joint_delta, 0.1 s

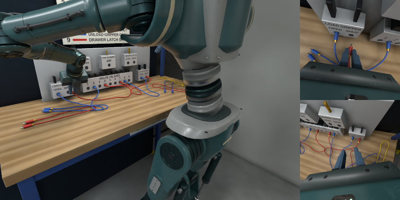R joints 50 68 -41 119 72 -73 17, 489 -277 236, 51 24 -82, 44 -90 1, 26. L joints 69 53 -92 103 42 -56 62, 542 247 63, 54 -1 -84, -5 -100 -2, 11. Torso joints 485. Base. Camera -289 499 345, 68 -63 -38, -67 -74 3

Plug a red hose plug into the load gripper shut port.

L487472506455485501522489
